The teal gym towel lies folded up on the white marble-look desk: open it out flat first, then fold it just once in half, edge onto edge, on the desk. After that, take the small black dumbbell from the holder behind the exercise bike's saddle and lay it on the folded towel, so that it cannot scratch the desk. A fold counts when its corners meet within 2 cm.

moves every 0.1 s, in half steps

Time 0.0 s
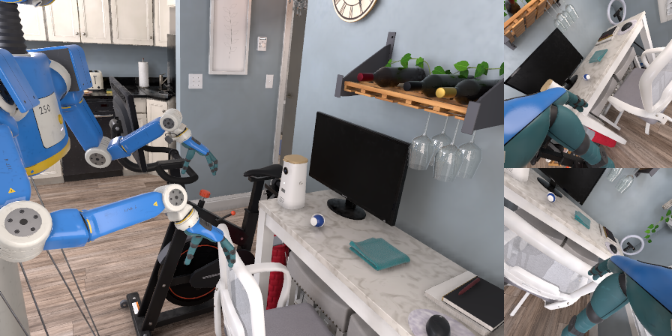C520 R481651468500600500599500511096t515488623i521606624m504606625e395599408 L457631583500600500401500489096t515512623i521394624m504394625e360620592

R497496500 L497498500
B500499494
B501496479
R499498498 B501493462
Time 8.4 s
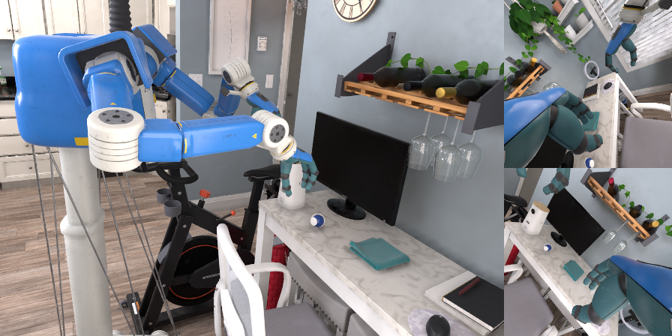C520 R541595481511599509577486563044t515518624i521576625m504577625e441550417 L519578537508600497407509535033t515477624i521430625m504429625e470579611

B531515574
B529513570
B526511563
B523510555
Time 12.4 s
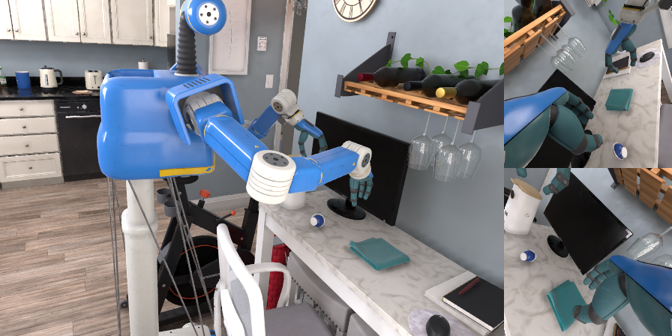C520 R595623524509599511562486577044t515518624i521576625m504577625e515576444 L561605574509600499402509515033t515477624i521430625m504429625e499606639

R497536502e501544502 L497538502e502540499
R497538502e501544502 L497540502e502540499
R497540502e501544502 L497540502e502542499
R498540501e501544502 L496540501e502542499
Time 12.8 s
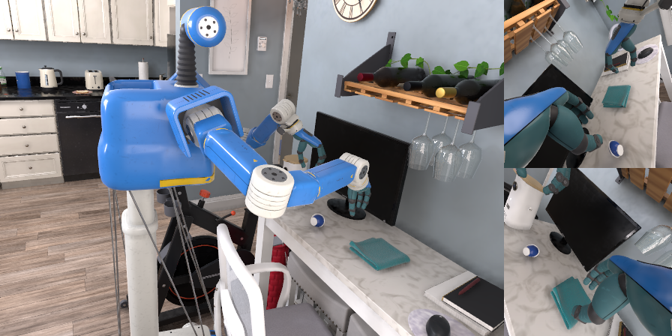C520 R595632524509599511562486577044t515518624i521576625m504577625e515585444 L561614575509600499402509515033t515477624i521430625m504429625e499614639

R497538500e501544502 L496538501e503540498
R496538501e501544502 L496538501e502540499
R496536501e501542502 L498536501e502540499
R497536502e501544502 L497538502e502540499
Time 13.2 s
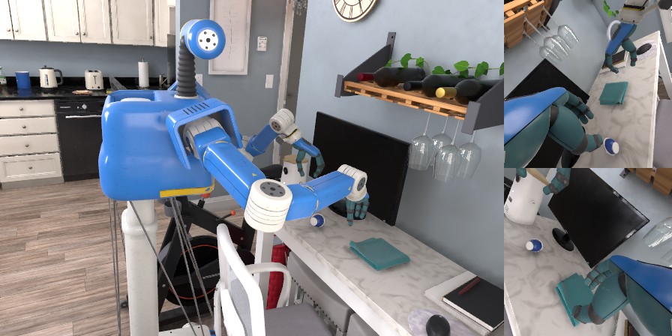C520 R595640524509599511562486577044t515518624i521576625m504577625e515593444 L561623574509600499402509515033t515477624i521430625m504429625e499623639

R497536502e501542502 L497538502e502540499
R497534502e503542500 L497536502e503540498
R498526501e503538500 L498526501e508534497
R498516501e503526500 L497514500e508522497
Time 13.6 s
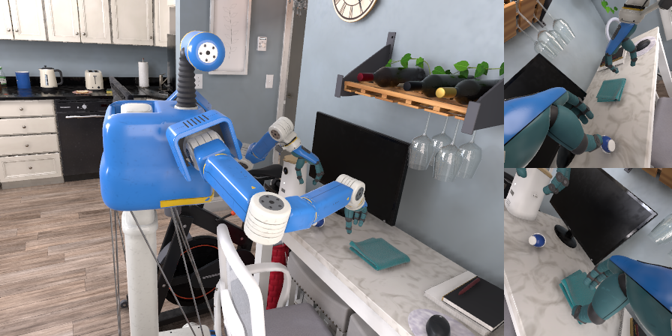C520 R595648524509599511562486577044t515518624i521576625m504577625e515602444 L562630575509600499402509515033t515477624i521430625m504429625e499631639

L496504501
hold
hold
hold
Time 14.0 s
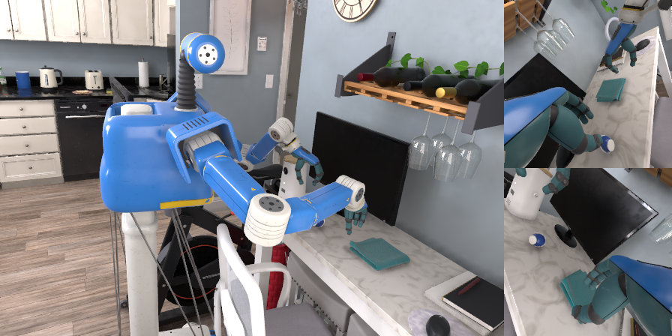C520 R595648524509599511562486577044t515518624i521576625m504577625e516603444 L561630574509600499402509515033t515477624i521430625m504429625e500632639

hold
R513506507498492501500
R532514518497484502500
R554526531494474502500
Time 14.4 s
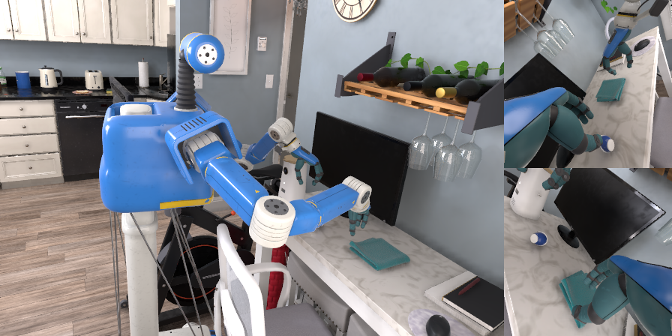C520 R599650526507599510556488582044t515518624i521576625m504577625e519605447 L561630574509600499402509515033t515477624i521430625m504429625e500632639

R570534539492468503500
R576538543492466503500
R576538543492464503500
R570542539491466502500
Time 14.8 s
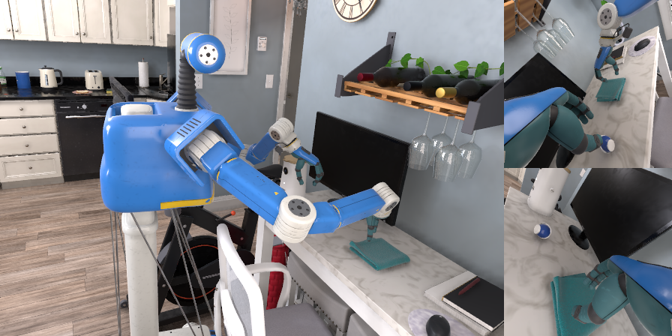C520 R615659534502600506534494594044t515518624i521576625m504577625e534613466 L561631574509600499402509515033t515477624i521430625m504429625e500632639

R564546537493472500500
R545548526494482499500
R528546516
R515540506
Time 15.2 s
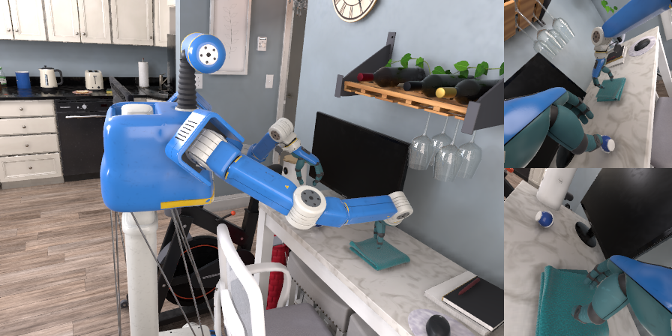C520 R624669539500600504523496597044t515518624i521576625m504577625e544614486 L561631575509600499402509515033t515477624i521430625m504429625e500632639

R507528502499500498500
R503514500
hold
hold
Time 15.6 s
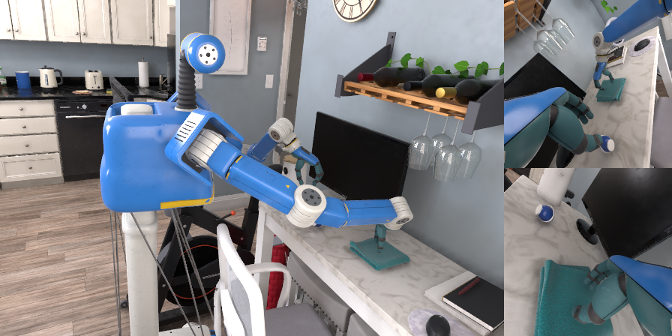C520 R626673539501600503523497597044t515518624i521576625m504577625e545615490 L561631574509600499402509515033t515477624i521430625m504429625e500632639

hold
hold
hold
R496494501
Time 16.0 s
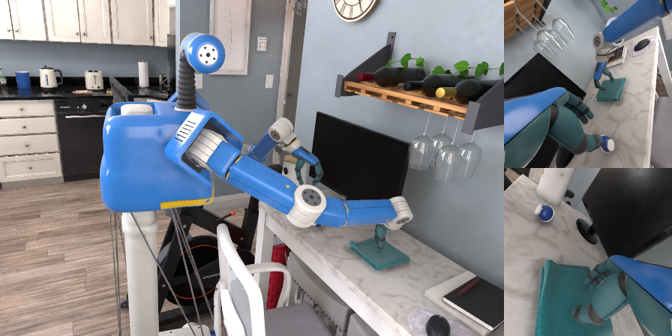C520 R626672539501600503523497597044t515518624i521576625m504577625e545615490 L561630574509600499402509515033t515477624i521430625m504429625e500632639

hold
hold
R496496501
hold
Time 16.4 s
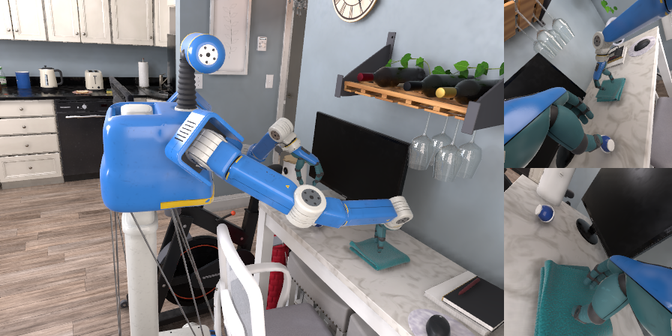C520 R625672539501600503523497597044t515518624i521576625m504577625e545615489 L561631574509600499402509515033t515477624i521430625m504429625e500632639

hold
R496498501
R496504501
R497506502
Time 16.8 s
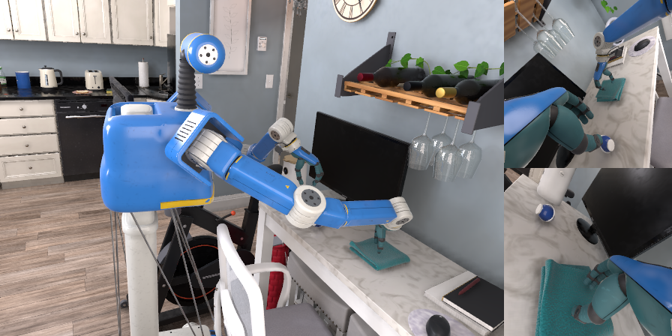C520 R625673539501600503523497597044t515518624i521576625m504577625e545615490 L561631574509600499402509515033t515477624i521430625m504429625e500632639

R497508502
R497508502
R496508501
R496508501
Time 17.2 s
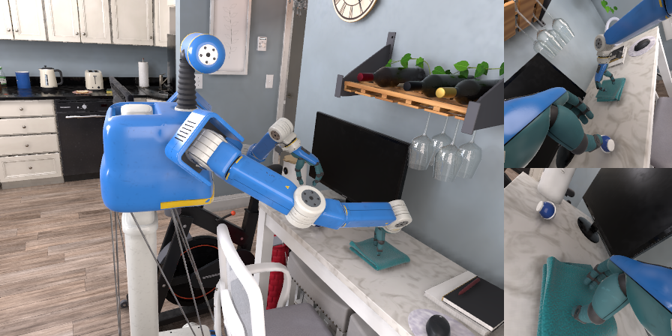C520 R625676539501600503523497597044t515518624i521576625m504577625e545616491 L561631575509600499402509515033t515477624i521430625m504429625e500632639

R496508501
R496508501
R497508502
R497508502
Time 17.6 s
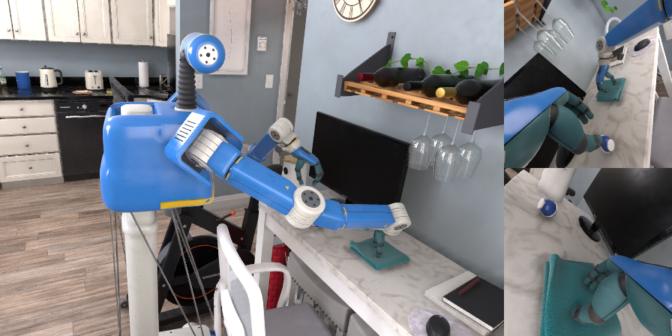C520 R625678539501600503523497597044t515518624i521576625m504577625e545617492 L561631574509600499402509515033t515477624i521430625m504429625e500632639

R497506500
R497508500
R497494502
hold
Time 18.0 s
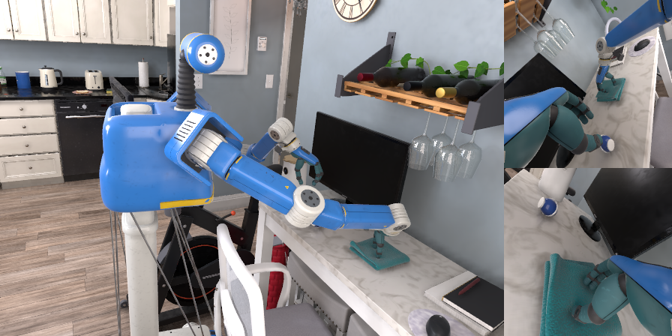C520 R625678539501600503523497597044t515518624i521576625m504577625e545617493 L561630575509600499402509515033t515477624i521430625m504429625e500632639

R497496500t500499500
hold
hold
hold
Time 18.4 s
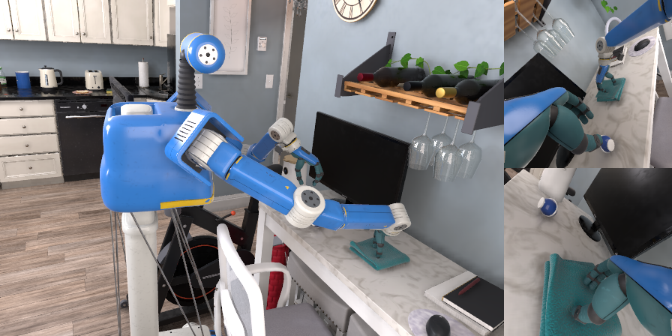C520 R625678539501600503523497597044t515518624i521576625m504577625e545617492 L561631575509600499402509515033t515477624i521430625m504429625e500632639

R493498500
R481498502t500499501m500499501
R465498507
R447500510
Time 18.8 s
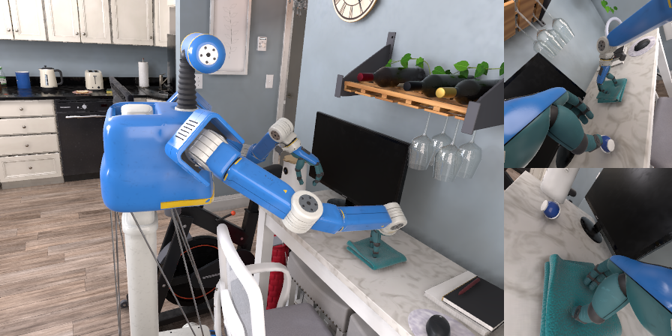C520 R621678540501600503523497597044t515517625i521576625m504576626e543619488 L561631575509600499402509515033t515477624i521430625m504429625e500632639

R436500512
R431498512
R433498514
R433500514m500501499
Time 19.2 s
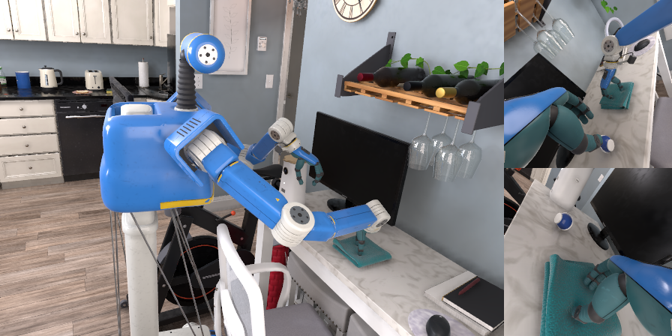C520 R608678542501600503523497597044t514517625i521576625m504576626e536623476 L561630574509600499402509515033t515477624i521430625m504429625e500633639

R437502513t501500499
R447500510
R463500508
R481498505t502499500
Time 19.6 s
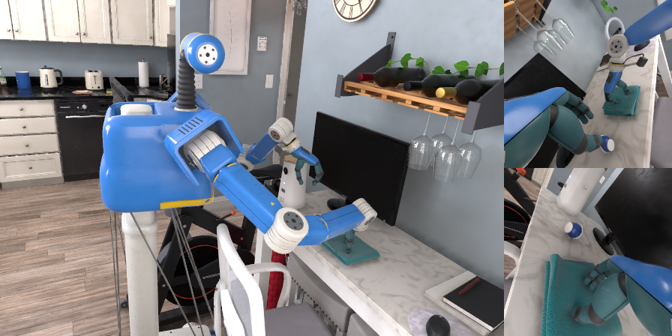C520 R599678544501600503523497597044t515517624i521576625m504577625e531624470 L561630574509600499402509515033t515477624i521430625m504429625e500633639

hold
hold
hold
R497488502497496500500
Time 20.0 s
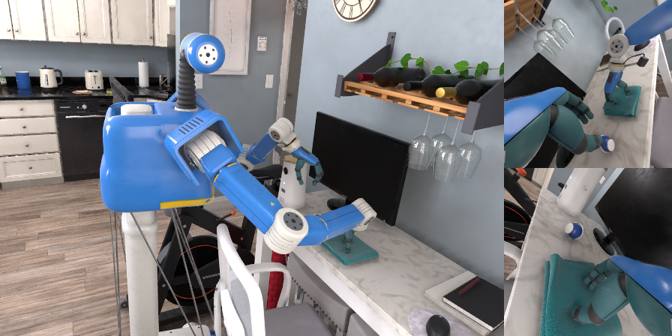C520 R599678544501600503523497597044t516517624i521576625m504576625e531624469 L561631575509600499402509515033t515477624i521430625m504429625e500633639

R497476502493488500500t500504500i500496500m500496500
R498464507488480501500i500495500
R498460514484474502500t499504500m500496500
R499472531480472500500t499504500i500496500m500496500
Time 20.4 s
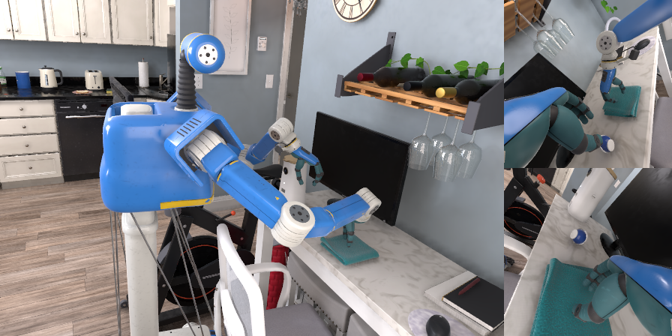C520 R599672545500600494508506600036t515521624i521571625m504572625e535620473 L561631574509600499402509515033t515477624i521430625m504429625e500633639

R500488546480472497500
R499498554480472497500t500503500i500497500m500499500
R496500554480474497500t501514497i500491498m500496499
R496500554480474497500t500503500i500498500m500499500
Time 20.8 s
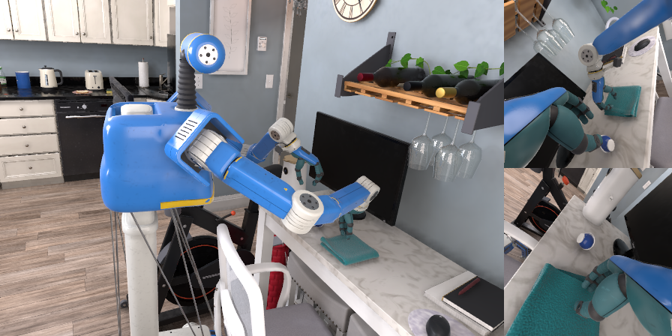C520 R599672556504598480488520597022t516529623i521565624m504569624e543617485 L561631575509600499402509515033t515477624i521430625m504429625e500632639

R496500554479472496500t501509498i500494498m500496499
R496500554482472496500t500494502i500505501m500501501
R496502554482474496500
R496502544485478497500
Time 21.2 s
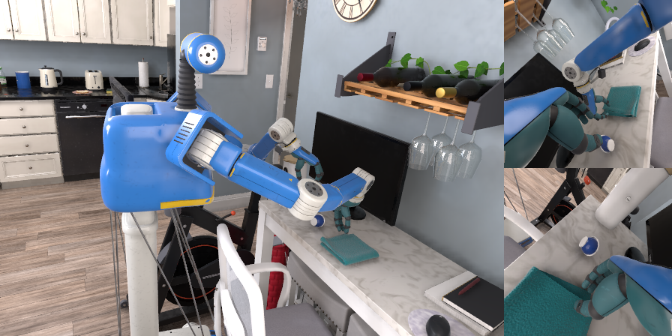C520 R599673566511594469470533590027t516526625i521568625m504569625e548614500 L561631575509600499402509515033t515477624i521430625m504429625e500632639

R496498531488484497500
R497498515
hold
R497496500500500500500
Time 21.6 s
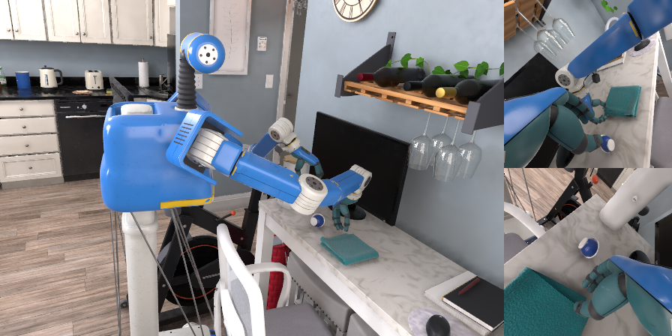C520 R599673569514593465466537587029t515525625i521569625m504569625e549613507 L561631575509600499402509515033t515477624i521430625m504429625e500632639

R497496500
hold
hold
hold
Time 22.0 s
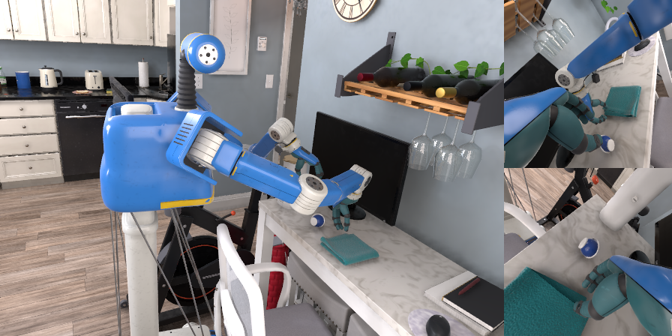C520 R600673569514593465466537586029t515525625i521569625m504569625e549613507 L561631575509600499402509515033t515477624i521430625m504429625e500632639

R498500501496498498500t500505499i500499500m500499500
R498504501492498496500t500509498i500496499m500498499
R498506504489498496500t500504499i500499500m500499500
R498508507488496494500t500505499i500497499m500498499
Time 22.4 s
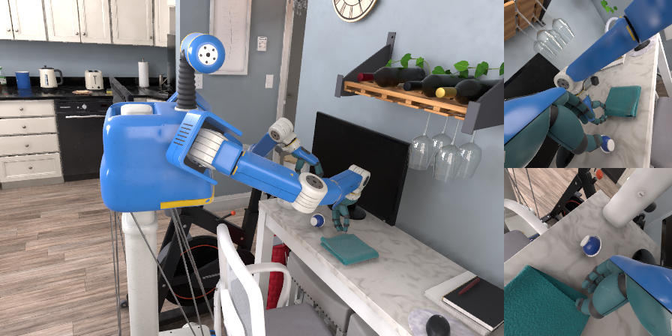C520 R600675569516590460466543584021t516531623i521567625m504568625e549613509 L561631574509600499402509515033t515477624i521430625m504429625e500632639

R498508507488496494500t500507498i500496499m500497499
R496508505489496496500
R497508502492498496500t500494501i500501501m500500501
R497508502495498496500
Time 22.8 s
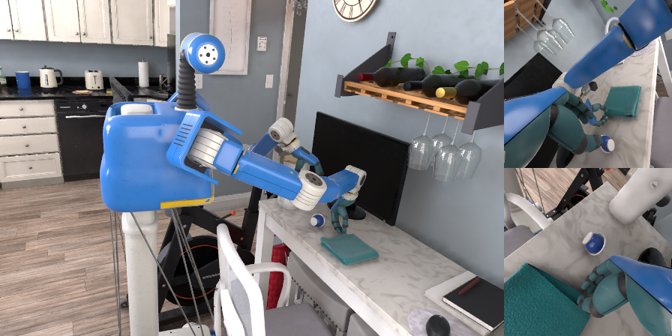C520 R600677570520587455465549580017t516533623i521564625m504566625e549612513 L561631575509600499402509515033t515477624i521430625m504429625e500632639

R497506500
R499506498
R499506498
R497504500
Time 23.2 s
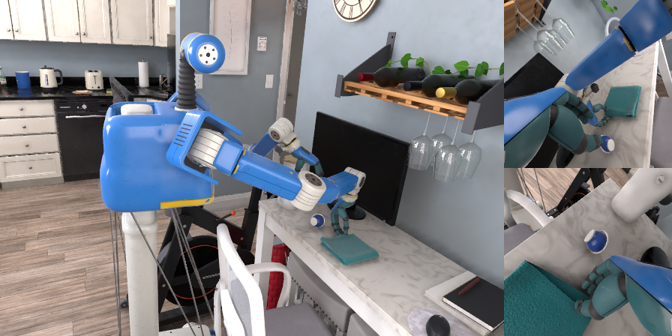C520 R600679570521586454465550579023t515528624i521566625m504566625e549613513 L561631575509600499402509515033t515477624i521430625m504429625e500632639

R497504500
R497506500
hold
R497496500
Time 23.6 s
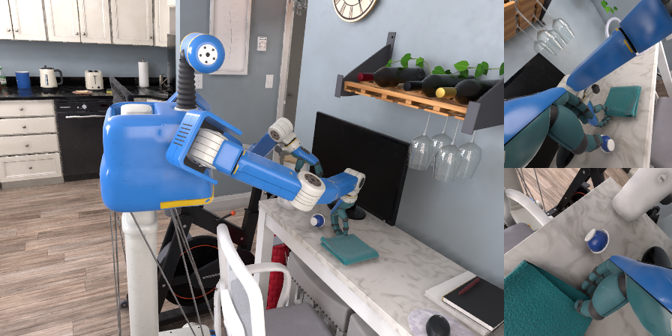C520 R600680570521587454465550579023t515528624i521565625m504565625e548613514 L561630575509600499402509515033t515477624i521430625m504429625e500632639

Ri500502500
hold
hold
hold
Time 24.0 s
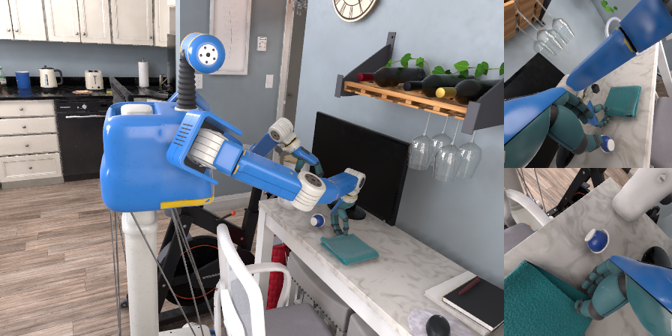C520 R600680570520587454465550579024t515528624i521566625m504566625e549613513 L561631575509600499402509515033t515477624i521430625m504429625e500632639

Ri500501501
hold
R499496498
R501496494
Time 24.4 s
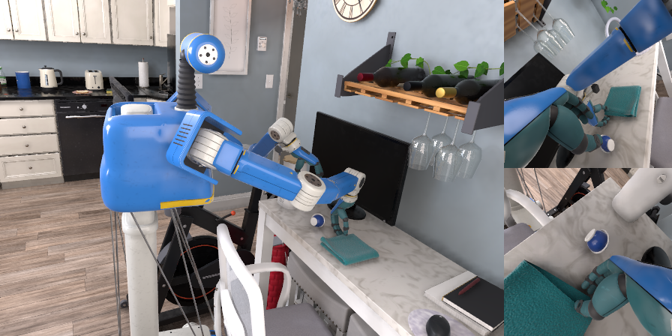C520 R600679569521587454465550579024t515527624i521566626m504566625e549613513 L561630575509600499402509515033t515477624i521430625m504429625e500632639

R504496489
R505496486
R505496486
R503496488
